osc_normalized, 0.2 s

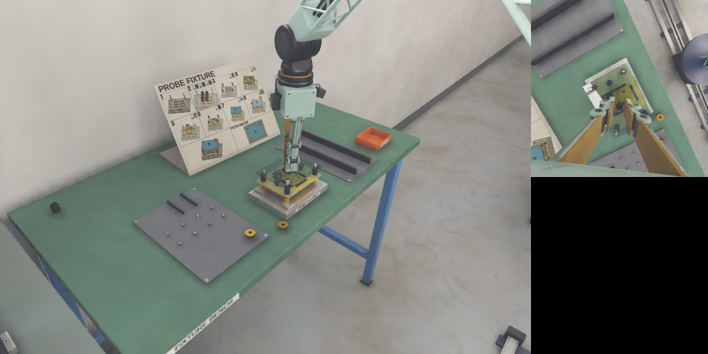R 853 -198 119, 1 0 -100, -81 58 0, 24. Base. Camera 277 534 710, 55 -60 -57, -73 -68 1

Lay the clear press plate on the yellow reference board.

[0.000, 0.000, 0.000, 0.000, 0.000, 0.000, 0.66, 0.000, 0.000, 0.000]
